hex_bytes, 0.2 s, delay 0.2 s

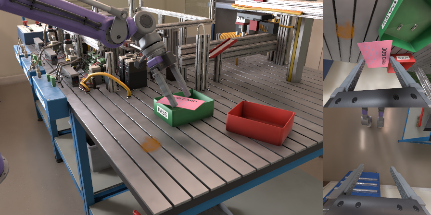R -317 140 140, 0 100 0, 86 0 51, 80. L 51 335 808, 47 83 -28, 51 0 86, 75. Camera 451, -1 41 91, 100 1 0

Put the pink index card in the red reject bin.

80080080080080080000067A94C91E81F7E282D175
